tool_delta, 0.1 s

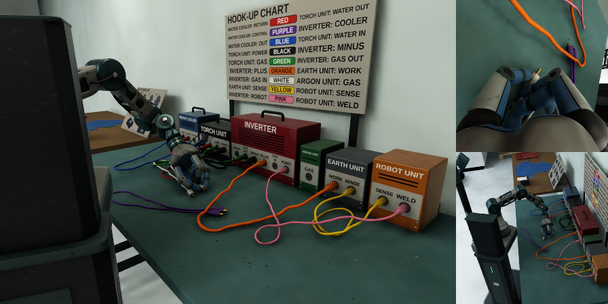R -95 375 893, 51 65 -56, -74 0 -67, 11, tips 0 -14 158, -12 0 129, 0 17 156, 24 0 97. Base. Camera 391, -1 28 96, 100 2 0

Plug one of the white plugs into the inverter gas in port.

R514500496501500499489t500508496i500500500m500489495r500500502
